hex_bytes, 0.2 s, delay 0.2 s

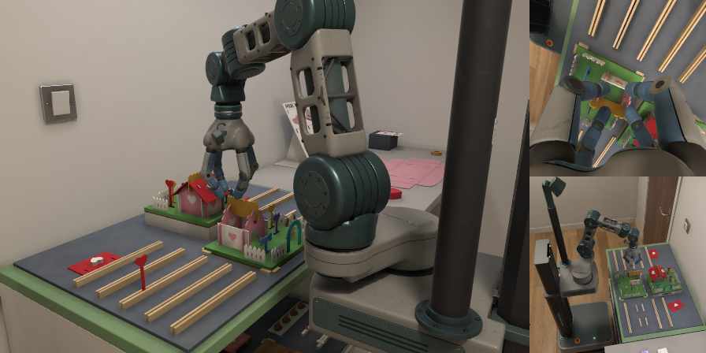R -78 294 940, 0 100 0, -60 0 80, 37, tips 0 -28 157, 28 0 157, 0 28 157, -28 0 157. Base. Camera 470, 0 27 96, 100 0 0

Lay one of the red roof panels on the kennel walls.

9EC9F5877806813502C4C800800800800800800800800800800800800800800800
